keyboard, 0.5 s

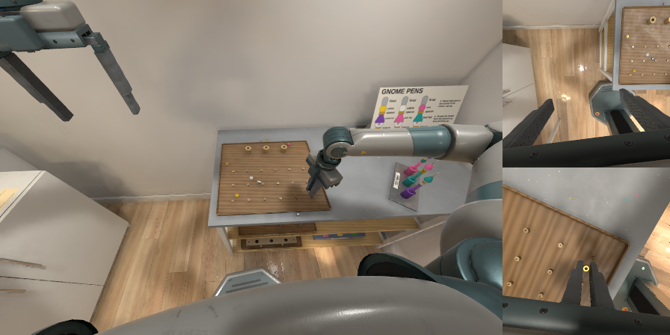R 241 586 344, 0 100 0, 32 0 -95, 13. L -327 209 321, 0 100 0, 98 0 18, 128. Base. Camera 1458, 0 79 62, 100 0 0

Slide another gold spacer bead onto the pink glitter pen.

R> d112 r36 w26 x3
